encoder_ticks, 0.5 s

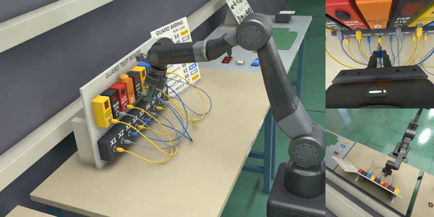R joints -2 32 66 0 61 0, 680 -41 226, 37 2 -93, 4 -100 0, 15. Torso joints 380. Base. Camera -36 1201 914, 42 -78 -46, -90 -42 -10
2024,2410,2797,2050,2739,2045,15,380,0,0,2048

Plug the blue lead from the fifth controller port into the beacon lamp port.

2023,2463,2735,2039,2748,2073,0,380,0,0,2048
